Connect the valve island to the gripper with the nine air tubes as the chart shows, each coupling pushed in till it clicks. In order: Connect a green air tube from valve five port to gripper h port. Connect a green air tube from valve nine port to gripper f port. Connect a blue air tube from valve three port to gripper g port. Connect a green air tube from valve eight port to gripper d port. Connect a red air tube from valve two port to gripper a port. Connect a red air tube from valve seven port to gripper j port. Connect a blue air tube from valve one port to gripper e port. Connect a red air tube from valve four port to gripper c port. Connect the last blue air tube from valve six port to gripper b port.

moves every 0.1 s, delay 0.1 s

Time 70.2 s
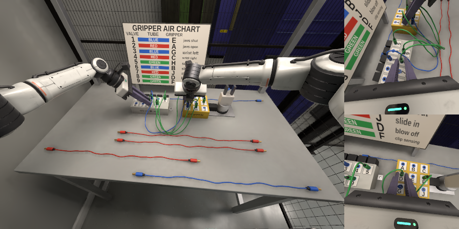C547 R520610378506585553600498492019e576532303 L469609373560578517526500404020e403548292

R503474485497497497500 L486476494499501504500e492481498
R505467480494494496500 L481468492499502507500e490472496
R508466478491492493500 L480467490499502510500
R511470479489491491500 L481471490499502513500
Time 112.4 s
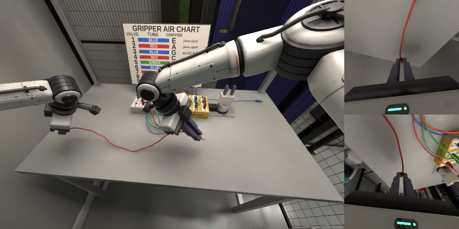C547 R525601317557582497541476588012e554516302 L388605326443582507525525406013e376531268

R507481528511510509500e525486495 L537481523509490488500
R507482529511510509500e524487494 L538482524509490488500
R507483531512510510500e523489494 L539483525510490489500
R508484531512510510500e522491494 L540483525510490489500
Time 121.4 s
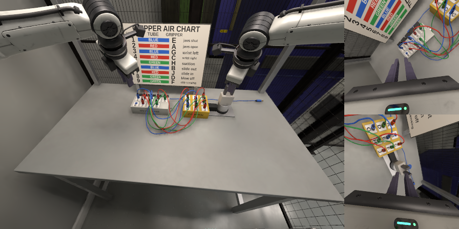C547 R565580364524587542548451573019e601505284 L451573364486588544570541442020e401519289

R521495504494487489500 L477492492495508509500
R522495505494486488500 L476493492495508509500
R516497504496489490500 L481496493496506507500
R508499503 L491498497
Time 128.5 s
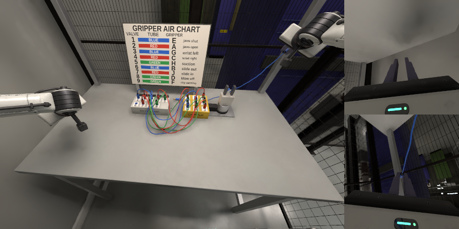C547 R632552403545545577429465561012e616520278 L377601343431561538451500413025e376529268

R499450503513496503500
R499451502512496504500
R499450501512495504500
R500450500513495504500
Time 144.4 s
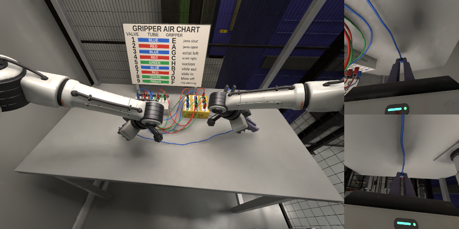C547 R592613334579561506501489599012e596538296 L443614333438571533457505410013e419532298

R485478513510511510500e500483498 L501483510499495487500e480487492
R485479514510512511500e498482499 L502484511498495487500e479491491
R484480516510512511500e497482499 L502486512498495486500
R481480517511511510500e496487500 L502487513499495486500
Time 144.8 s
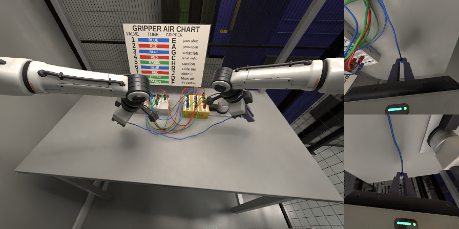C547 R585602340567574503524475594012e596528295 L444606338454585526467511406013e409527294

R480481518511511510500e495491501 L502487513499495487500
R479481519510511511500 L502488514499495487500
R479482519510511511500 L502489515499495486500
R479483520511511510500 L502490516499495486500
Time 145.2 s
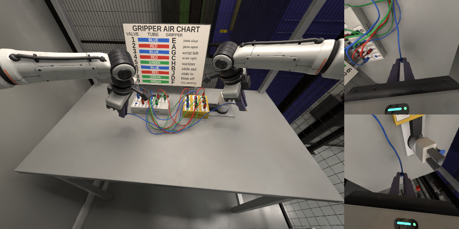C547 R576593348555583505545466583012e593523295 L445600345471593521477515404013e402525291

R478485521511511510500 L503491516499495487500
R477486521510511511500 L503492516499495487500
R477487521510511511500 L503493516499495486500
R476489521511511511500 L503493516499495486500
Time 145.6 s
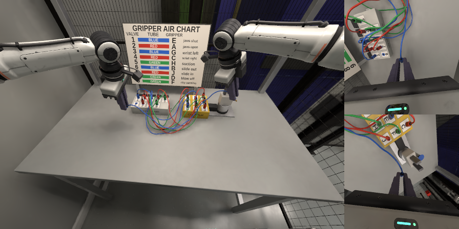C547 R566586357542590510564463567012e590522297 L446596352489598518488516402013e399527289

R477491521511511511500 L502495516498495486500
R477493521511511511500e492497503 L502496516498496487500
R477494521511512510500 L503497516499495487500
R478495521511511510500 L503498515499495486500
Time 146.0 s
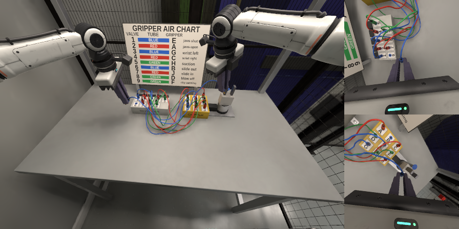C547 R555583367529594519580465549012e586521298 L447594359509599515499515401013e397530288

R478498520510511511500 L502499515499495486500
R480500519510511511500 L502500515499495487500
R480502518511511511500 L502501514499495487500
R481505517511511511500 L503502513499495486500
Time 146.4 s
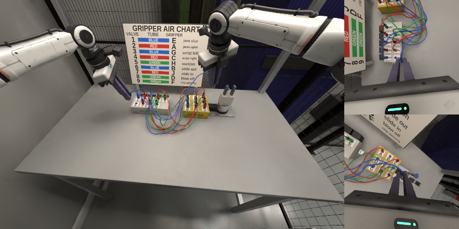C547 R547582374520594528591472531012e583522299 L448594364526596514508512401013e397534288

R482507516511511511500 L502504512499495486500e499510500
R484510515511511511500 L502505512499495487500
R485514514510511511500 L502506510499495487500
R486518513510511511500 L502509509499495487500
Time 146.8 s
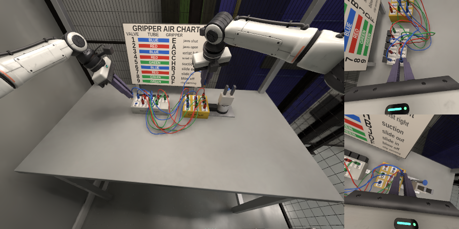C547 R538586382509590542599486508012e584526300 L449595371547587515519507402013e397539289

R487523511509510510500 L501511509499495488500
R490530509507508507500 L502514508499496491500
R492534508505505504500 L502516506499498494500
R494529505503502502500 L501514504500499497500
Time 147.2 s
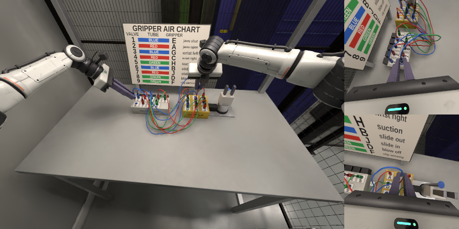C547 R533597387505586552600499493012e584533301 L450601374559579516526501403013e398546289

R497520502 L500510502500499499500
R499511500 L500504500
hold
hold
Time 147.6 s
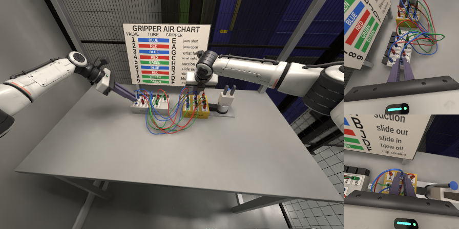C547 R532605388504585553600500492012e583539301 L450604375560578517527500404013e399549289

hold
hold
hold
R501493501
R502486501
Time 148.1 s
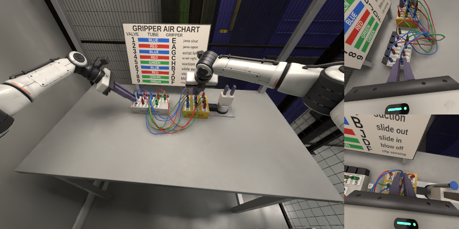C547 R532605388504585553600500492012e583539301 L450604375560578517527500404013e399549289

R506490500
R510499499 L500500500
R509511499
R503519500
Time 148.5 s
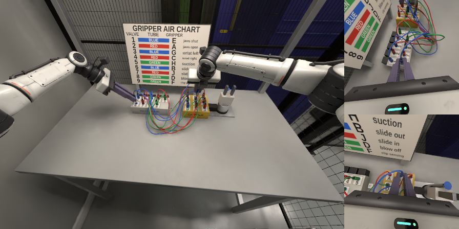C547 R534601388504585553600500492012e585537300 L450604375560578517527500404013e399549289

R495514501
R488505502
R485501503e488498503
R487500502500500501500
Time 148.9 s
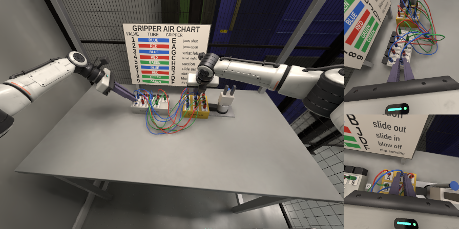C547 R533607388504585553600500492012e583540301 L450604375560578517527500404013e399549289

R496498501
R504497499
R507496499
R506496499
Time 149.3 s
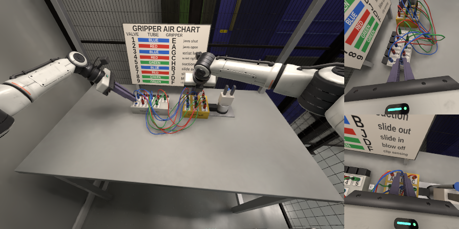C547 R530606389504585553600500492012e582539302 L450605375560578517527500404013e399549289

hold
R501499500
hold
hold
R501502500 L499502501
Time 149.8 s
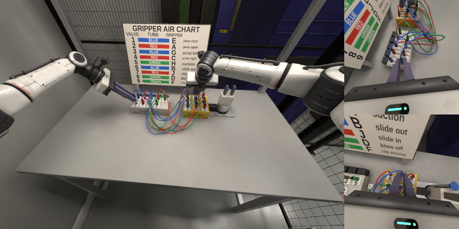C547 R532605388504585553600501492012e583539301 L450605375560578517527500404013e399549289

R501504500 L499505501
R501507500 L499508500
R500509500 L500509500
R500512499 L500512500
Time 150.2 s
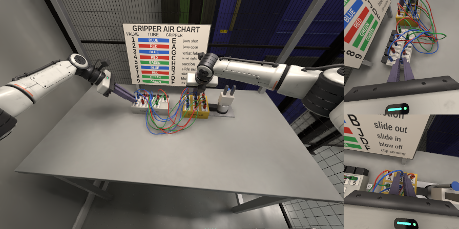C547 R532607388504585553600501492012e584540301 L450607375560578517526500404013e400550289

R500516499 L499516500
R500522499 L499520500
R500524498 L498522500
R500524498 L498522500
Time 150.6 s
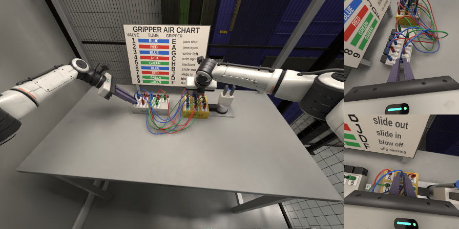C547 R532610390504583555600501492012e583542302 L449610376562576518527502404013e400552290

R500522498 L498517500
R501513499 L499512500
R501507499 L499506500
R501504499e499497501 L499502500
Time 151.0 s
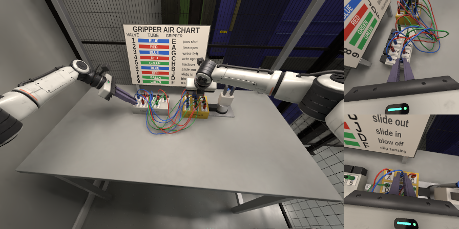C547 R532611389504583555600501492012e583543302 L450610376562577518527501404013e400553290

R500502499e498496501 L499500500e500493503
L499499500
hold
hold
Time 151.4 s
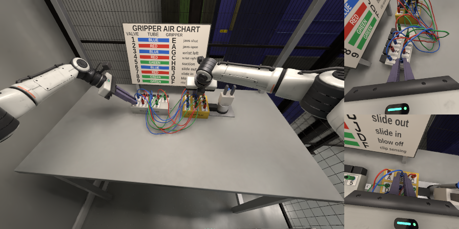C547 R532610388504584553600501492012e583541301 L450610375561578517526500404013e400551289

R501502499499500500510 L499499500500500500510
R501502499499500500507 L499499500500500500507
hold
hold
hold
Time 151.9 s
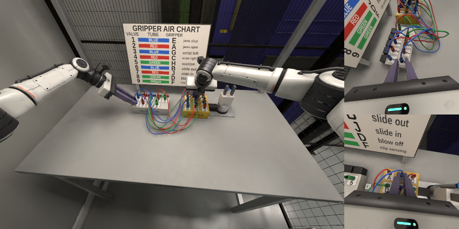C547 R532610389504585553600501492012e583541301 L449610375561578517527501404023e400551289

hold
R500501500
R500497498 L498496500
R499491495 L495491499
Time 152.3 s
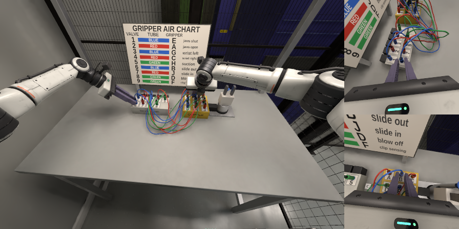C547 R532610388504585553600501492019e583541301 L449610375560578517526501404020e400551289

R499482492 L491483497
R499475488500500500540 L488476495500500500540
R500469485 L486471494
R499467483e511481495 L486469491
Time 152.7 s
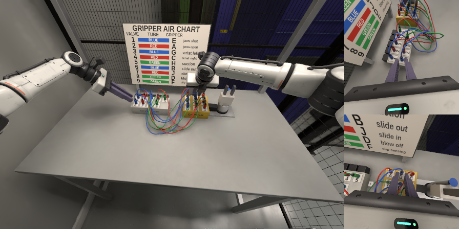C547 R532603385504585553600501492019e586538300 L446603374560578517527501404020e396548288

R499465480e508479496 L485467488
R498464477e508480495 L485465486
R498464477 L486465484499501500500
R498466478 L488467485
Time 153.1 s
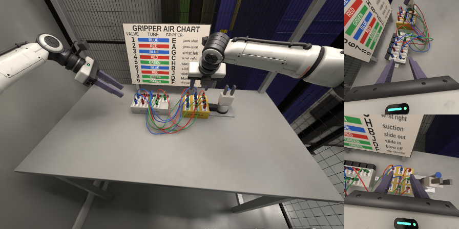C547 R532588376504585553600501492059e591529298 L439588369560578517527501404060e389541283

R499475484 L491476489
R499485490 L494485493
R500493496 L497494497
hold
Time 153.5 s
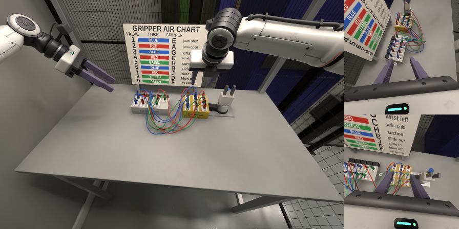C547 R531576369503585553600501492059e594524296 L435577364560578517526500403060e385537279

R500500500
hold
hold
hold
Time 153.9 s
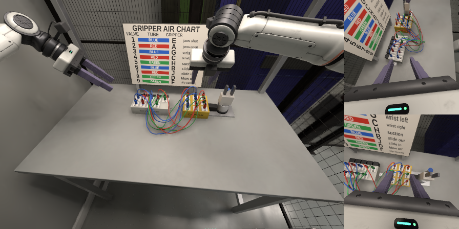C547 R531576368504585553600501492059e594524296 L435576364560578516526500403060e385537279

hold
hold
hold
hold
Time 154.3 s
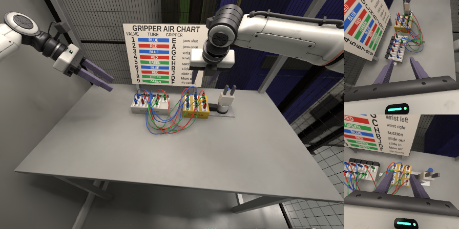C547 R531576368504585553600501492059e594524296 L435576364560578516526500403060e385537279

done
